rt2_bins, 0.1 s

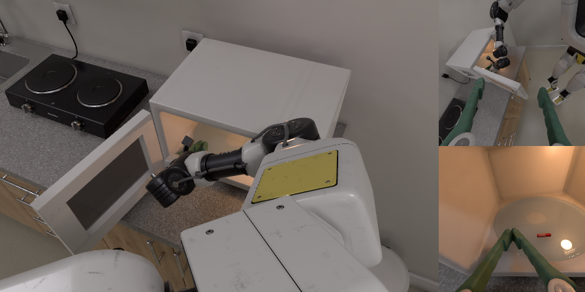R 630 -377 18, 71 -58 -40, -63 -78 0, 0. L 450 100 360, -12 -75 -65, -76 49 -43, 124. Camera -67 -224 830, 63 -19 -75, -34 -94 -5

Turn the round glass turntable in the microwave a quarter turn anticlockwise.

0 121 127 128 128 128 128 254 128 128 128 128 128 128 0
